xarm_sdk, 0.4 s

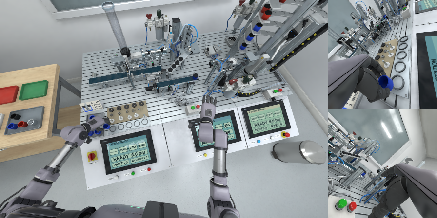R 523 -217 211, 56 -21 -80, 82 -2 57, 96, tips 15 -12 123, 26 105 124, 5 106 125, -16 106 122, -40 102 103. L 351 439 76, 2 -1 -100, -87 49 -3, 33, tips 15 -23 124, 23 -71 125, 5 -72 125, -12 -42 56, -28 -39 51. Base. Camera 216 6 886, 36 4 -93, 11 -99 0
right.set_servo_cartesian([523.3, -217.0, 210.5, 144.4, 9.4, 82.2])
right.set_gripper_position(850)
right.move_thumb(15.0, -12.0, 123.1)
right.move_index(25.9, 105.4, 124.4)
right.move_middle(5.0, 106.2, 125.3)
right.move_ring(-16.1, 106.2, 121.7)
right.move_little(-39.7, 102.0, 103.2)
left.set_servo_cartesian([350.7, 438.6, 76.4, -178.5, 0.1, -119.5])
left.set_gripper_position(294)
left.move_thumb(14.7, -23.3, 124.1)
left.move_index(22.6, -70.7, 125.4)
left.move_middle(5.0, -72.1, 124.9)
left.move_ring(-11.7, -42.0, 56.2)
left.move_little(-27.6, -39.3, 51.3)
base.move(0.0, 0.0, 0.0)

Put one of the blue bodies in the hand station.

right.set_servo_cartesian([523.3, -216.7, 210.5, 144.4, 9.3, 82.2])
left.set_servo_cartesian([348.2, 415.2, 73.8, -178.4, -0.1, -120.7])
left.set_gripper_position(161)
left.move_thumb(16.5, -35.6, 121.3)
left.move_index(21.7, -62.9, 123.9)
left.move_middle(5.0, -68.5, 123.9)
left.move_ring(-11.6, -42.6, 55.6)
left.move_little(-27.3, -39.1, 51.5)
base.move(-0.1, 0.2, 0.0)
